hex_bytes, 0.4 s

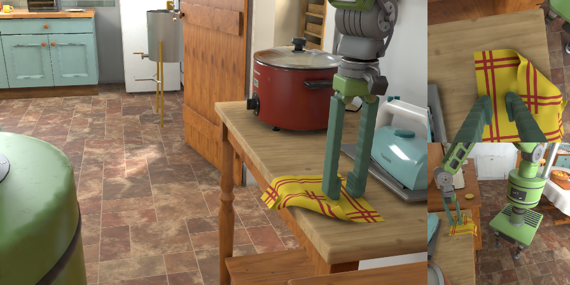R 253 385 761, 0 100 0, -98 0 -20, 24. Camera 1287, 0 36 93, 100 -1 0

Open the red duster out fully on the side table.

7F4936806800800800D50
